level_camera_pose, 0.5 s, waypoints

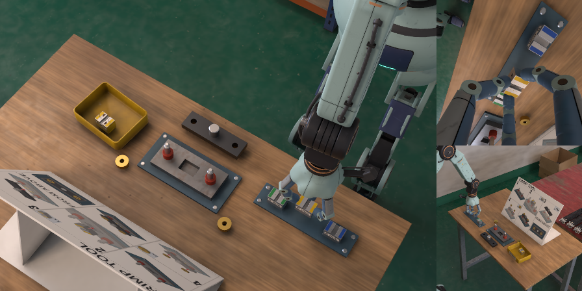R 183 1129 527, 0 100 0, -56 0 -83, 24, tips 0 -6 144, 24 13 146, -23 13 146. Base. Camera 1191, 1 87 50, 100 -1 0
R546782382500600500444500417024t500500500i500500500m500500500 B500500500

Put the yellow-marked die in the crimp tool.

R538773385500600500444500417010t500506496i488494496m513494495
